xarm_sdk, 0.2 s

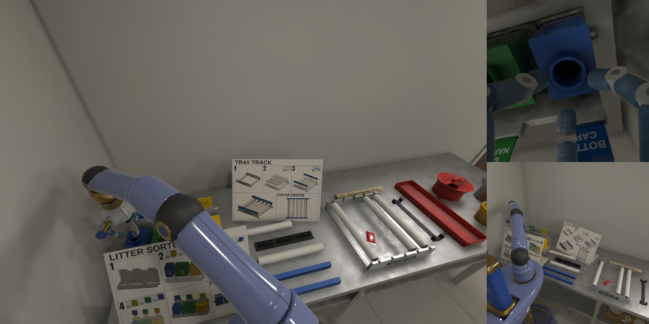R 524 429 193, 1 0 -100, 71 71 0, 42, tips 0 -29 146, 25 14 146, -25 14 146. Base. Camera 25 132 827, 77 -18 -61, -23 -97 0
arm.set_servo_cartesian([524.5, 428.6, 192.7, 179.9, 0.4, 135.1])
arm.set_gripper_position(248)
arm.move_thumb(0.0, -28.6, 146.2)
arm.move_index(25.3, 14.2, 146.0)
arm.move_middle(-25.0, 14.1, 146.1)
base.move(0.0, 0.0, 0.0)

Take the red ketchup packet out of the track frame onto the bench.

arm.set_servo_cartesian([526.2, 418.2, 207.3, 179.5, 0.2, 134.1])
arm.set_gripper_position(247)
arm.move_thumb(0.0, -28.7, 146.2)
arm.move_index(25.5, 14.2, 146.0)
arm.move_middle(-25.1, 14.1, 146.1)
